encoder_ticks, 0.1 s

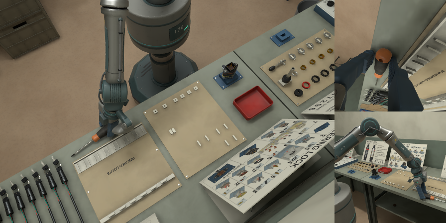R joints 58 51 89 -29 27 64, 339 -606 12, -5 -34 -94, 99 -13 -1, 40. Torso joints 165. Camera 792 -682 964, -33 28 -90, 72 69 -5
2713,2628,3066,1718,2353,2772,40,165

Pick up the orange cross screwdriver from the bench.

2712,2628,3066,1717,2354,2773,40,165
